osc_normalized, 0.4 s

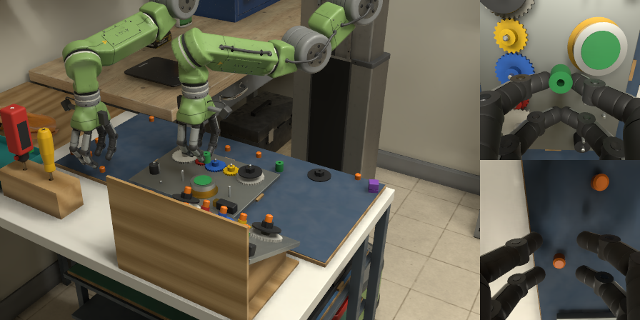R 682 -214 47, 0 0 -100, -99 -11 0, 30, tips 19 -23 147, 18 23 146, -18 23 146, -18 -23 147. L 566 25 92, -1 1 -100, 99 12 -1, 13, tips 18 14 146, 18 -14 146, -18 -4 146, -18 7 146. Base. Camera 1470 883 793, -67 -54 -50, -63 78 -1

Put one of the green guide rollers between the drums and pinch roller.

[0.001, -0.002, -0.001, 0.000, 0.000, 0.000, 0.53, 0.000, 0.000, 0.000, 0.000, 0.000, 0.000, 0.000, 0.000, 0.000, 0.000, 0.000, 0.000, 0.211, -0.231, -0.063, 0.000, 0.000, 0.000, 1.00, 0.000, 0.000, 0.000, 0.000, 0.000, 0.000, 0.000, 0.000, 0.000, 0.000, 0.000, 0.000, 0.000, 0.000, 0.000]
